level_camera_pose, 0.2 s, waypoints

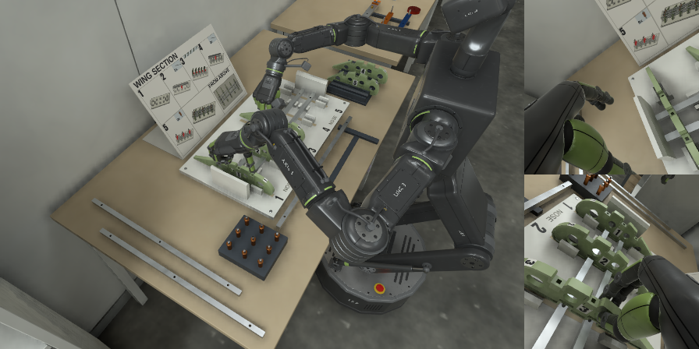R 31 801 895, 4 100 -8, -50 -5 -86, 7, tips 16 34 124, 24 56 126, 6 56 125, -10 43 56, -22 41 51. L -74 702 599, -1 100 1, 90 1 -43, 94, tips 15 8 124, 24 -101 125, 7 -101 125, -10 -40 66, -21 -39 60. Base. Camera 884, 0 78 62, 100 0 0
R508700474504600492450495414007t500500500i500500500m500500500r500500500l500500500 L482676400499600501590501457094t500500500i500500500m500500500r500500500l500500500 B500500500

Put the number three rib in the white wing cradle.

R508703474504600492450495413000t504521492i497488495m499492496 L482676400499600501590501457093t500500499
